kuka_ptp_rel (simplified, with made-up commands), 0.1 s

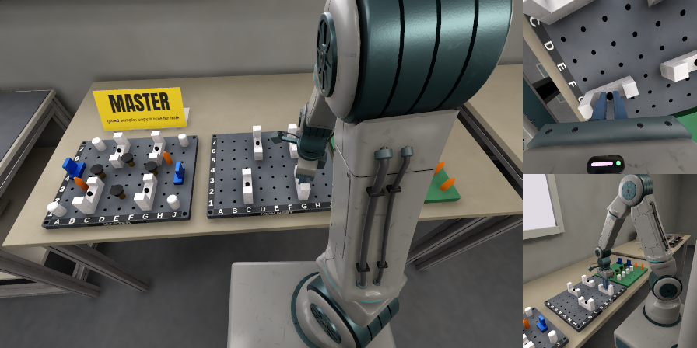R joints -35 14 -34 136 14 33 -87, 394 23 62, 1 1 -100, 97 -24 0, 11. Torso joints 493. Base. Head -1 54. Camera -4 149 644, 58 -1 -81, -1 -100 0

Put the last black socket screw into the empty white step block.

PTP_REL {A1 -3.64, A2 0.81, A3 -3.84, A4 0.13, A5 1.60, A6 -0.03, A7 9.76}
GRIP(0.4)
SET_torso({t1 1.1})
